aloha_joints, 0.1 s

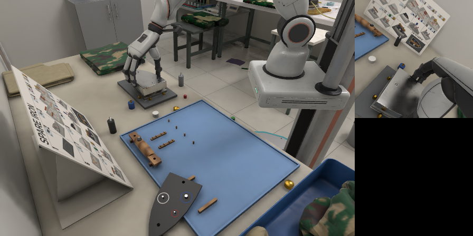R joints 6 24 108 45 39 -101, 656 55 74, 0 1 -100, 75 66 1, 101, tips 22 4 177, 34 128 178, 9 125 178, -15 61 79, -31 60 72. Torso joints 466. Base. Camera 439 945 551, 7 -79 -61, -100 -8 -2
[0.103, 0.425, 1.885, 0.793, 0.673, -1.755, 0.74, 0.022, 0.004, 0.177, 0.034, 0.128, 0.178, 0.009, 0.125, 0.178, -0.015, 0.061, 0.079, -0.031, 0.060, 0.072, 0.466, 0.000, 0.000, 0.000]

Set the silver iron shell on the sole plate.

[0.102, 0.429, 1.886, 0.800, 0.671, -1.764, 0.63, 0.023, 0.037, 0.175, 0.033, 0.112, 0.178, 0.009, 0.110, 0.176, -0.014, 0.061, 0.079, -0.031, 0.060, 0.072, 0.466, 0.000, 0.000, 0.000]
